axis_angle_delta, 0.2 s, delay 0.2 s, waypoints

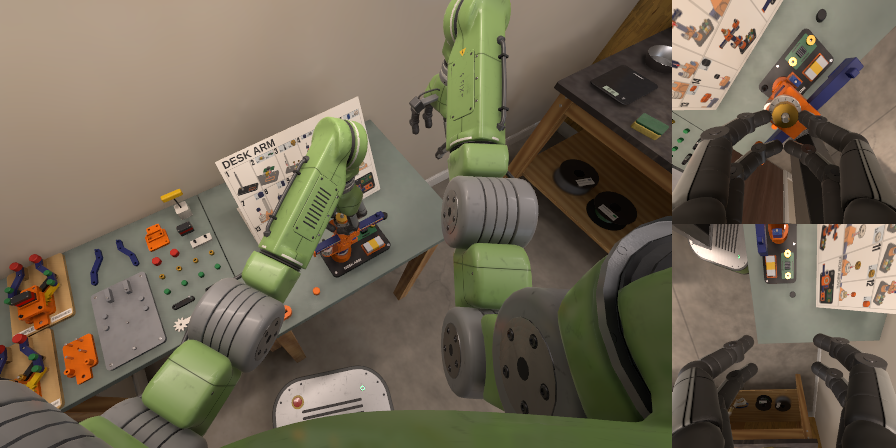R 566 -325 339, 0 -1 -100, 94 33 0, 66, tips 19 -41 146, 18 41 147, -18 41 146, -18 -41 146. L 459 -90 223, -1 0 -100, -50 -86 1, 29, tips 19 23 147, 18 -22 147, -18 -8 143, -18 8 143. Base. Camera 99 -14 871, 48 -9 -87, -19 -98 0

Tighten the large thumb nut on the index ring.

right position: 0.0 0.0 0.0; rotation: 0.35 0.83 0.42 0.2; gripper: 6.6; thumb: -0.1 0.0 0.0; index: 0.0 0.0 0.0; middle: 0.0 0.0 0.0; ring: 0.0 0.0 0.0
left position: 0.0 -1.7 0.0; rotation: 0.01 0.00 1.00 55.4; gripper: 3.5; thumb: 0.0 0.4 -0.1; index: 0.0 -0.3 0.0; middle: 0.0 -1.4 0.3; ring: 0.0 1.4 0.3
base: 0.0 0.0 0.0
